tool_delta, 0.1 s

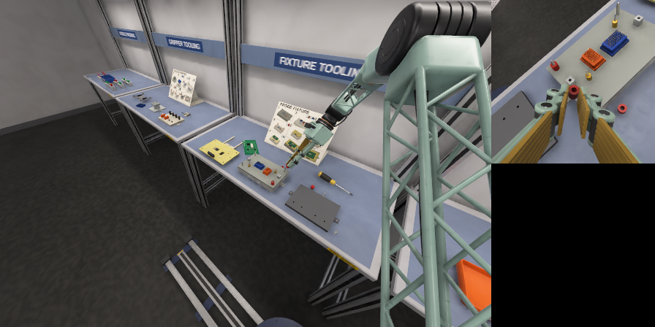R 249 607 656, -57 77 -28, -2 32 95, 16. Camera 1590, 0 68 73, 100 0 0

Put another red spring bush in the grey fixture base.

R505510493482514479493
